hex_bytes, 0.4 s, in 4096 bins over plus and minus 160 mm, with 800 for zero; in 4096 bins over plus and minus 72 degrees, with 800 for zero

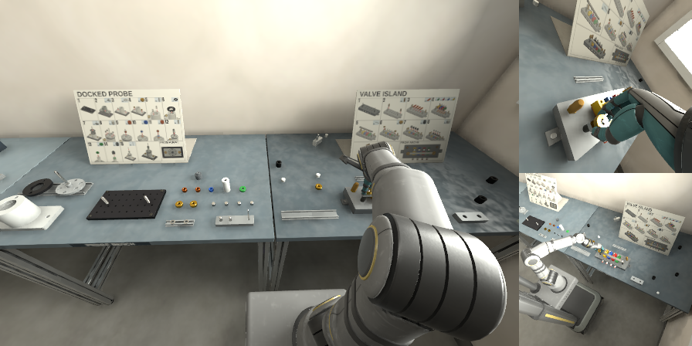R 355 470 405, -2 100 0, 88 2 48, 18, tips 13 24 104, 18 54 106, 3 53 105. Base. Camera 551, 0 69 72, 100 0 0

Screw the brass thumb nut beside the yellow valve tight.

7EC8117F37FD802D3CF6E800800800800800800800800800800800800
